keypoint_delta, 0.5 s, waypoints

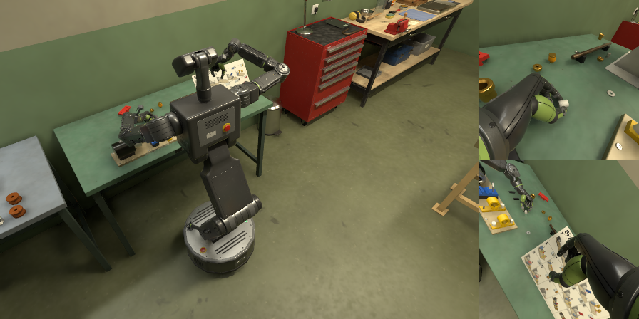R -133 825 1547, -1 100 1, -92 -1 39, 23, tips 15 21 124, 15 73 125, 6 43 74, -10 40 66, -21 39 59. L -555 1125 1485, 70 70 17, 24 1 -97, 4, tips 15 -33 124, 16 -60 125, 7 -44 69, -10 -41 61, -21 -40 55. Base. Camera 1980, 0 71 71, 100 0 0

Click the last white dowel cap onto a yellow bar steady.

R500500500496500502504500499t500500500i500500500m500500500r500500500l501500500 L507478502487513501488514492t501487496i502514495m500500495r500500496l500499497
